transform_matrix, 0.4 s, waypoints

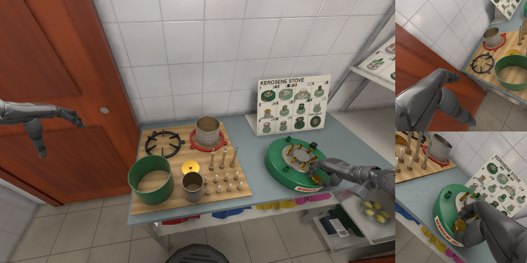R 394 -425 90, 6 3 -100, 91 41 7, 25, tips 15 28 124, 25 67 125, 7 68 125, -10 41 61, -21 40 55. L 332 416 313, 1 0 -100, -97 26 -1, 96, tips 15 12 123, 21 -106 124, 4 -106 125, -13 -107 122, -28 -104 102. Base. Head 5 45. Camera 71 8 634, 70 6 -71, 9 -100 0
right matrix: -0.410 0.910 0.059 0.394 0.912 0.409 0.028 -0.425 0.001 0.065 -0.998 0.090; gripper: 0.025; thumb: 0.015 0.028 0.124; index: 0.025 0.067 0.125; middle: 0.007 0.068 0.125; ring: -0.010 0.041 0.061; little: -0.021 0.040 0.055
left matrix: -0.257 -0.966 0.006 0.332 -0.966 0.257 0.000 0.416 -0.002 -0.005 -1.000 0.313; gripper: 0.096; thumb: 0.015 0.012 0.123; index: 0.021 -0.106 0.124; middle: 0.004 -0.106 0.125; ring: -0.013 -0.107 0.122; little: -0.028 -0.104 0.102
base: 0.000 0.000 0.000
head: 0.087 0.787

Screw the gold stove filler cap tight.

right matrix: -0.047 0.997 0.062 0.393 0.999 0.047 0.005 -0.424 0.002 0.062 -0.998 0.091; gripper: 0.010; thumb: 0.018 0.051 0.116; index: 0.022 0.054 0.121; middle: 0.006 0.055 0.119; ring: -0.010 0.041 0.057; little: -0.021 0.040 0.052
left matrix: -0.257 -0.966 0.006 0.332 -0.966 0.257 0.000 0.415 -0.001 -0.006 -1.000 0.313
